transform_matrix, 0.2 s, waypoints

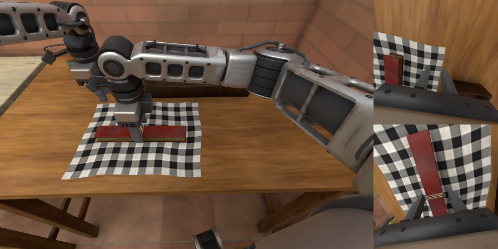R 435 -1 36, 0 0 -100, 95 -33 0, 58. L 584 78 60, 0 -1 -100, 95 -32 0, 28. Base. Head -19 50. Camera 112 -25 415, 60 -21 -77, -32 -95 0
right matrix: 0.326 0.945 0.002 0.435 0.945 -0.326 0.003 -0.001 0.003 0.001 -1.000 0.036; gripper: 0.058
left matrix: 0.321 0.947 0.003 0.584 0.947 -0.321 -0.006 0.078 -0.004 0.005 -1.000 0.060; gripper: 0.028
base: 0.000 0.000 0.000
head: -0.329 0.881

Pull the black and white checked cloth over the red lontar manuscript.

right matrix: 0.326 0.945 0.001 0.447 0.945 -0.326 0.003 -0.024 0.003 0.000 -1.000 0.049; gripper: 0.051
left matrix: 0.322 0.947 0.003 0.584 0.947 -0.322 -0.005 0.078 -0.004 0.005 -1.000 0.056
